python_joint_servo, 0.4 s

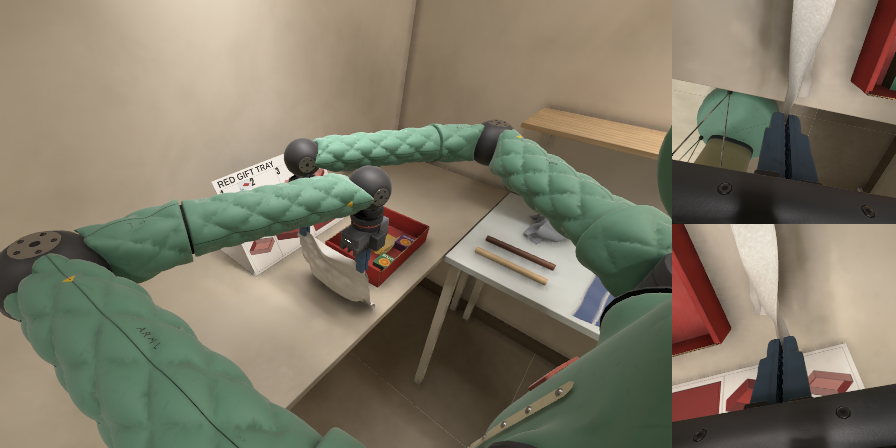R joints 93 33 -91 104 92 -89 -119, 754 -43 179, 0 0 -100, -18 98 0, 2. L joints 93 24 -91 121 -88 88 108, 559 -78 179, -1 -1 -100, 17 -99 1, 2. Torso joints 625. Base. Camera 150 325 701, 64 -50 -58, -60 -80 3
right.servo_j([1.621, 0.569, -1.596, 1.811, 1.602, -1.556, -2.078])
right.gripper.move(0.002)
left.servo_j([1.630, 0.411, -1.592, 2.119, -1.528, 1.537, 1.879])
left.gripper.move(0.002)
torso.move(0.625)
base.move(0.000, 0.000, 0.000)

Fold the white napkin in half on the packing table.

right.servo_j([1.551, 0.466, -1.620, 1.781, 1.531, -1.509, -2.009])
right.gripper.move(0.001)
left.servo_j([1.564, 0.538, -1.652, 2.212, -1.630, 1.501, 1.848])
base.move(0.000, 0.000, -0.001)
